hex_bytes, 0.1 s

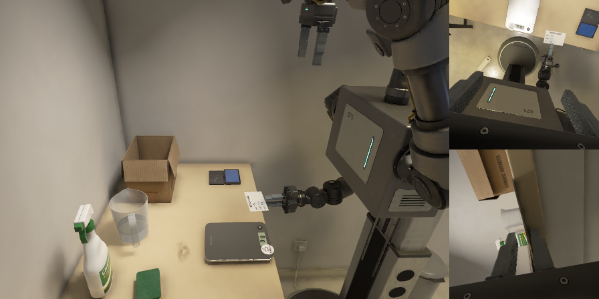R 199 719 913, -99 3 -12, 3 100 0, 20. L 221 110 738, 0 100 0, -5 0 100, 110. Camera 1623, 1 47 88, 100 -3 0

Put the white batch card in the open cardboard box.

804801817800800800D1E800800800800800800000
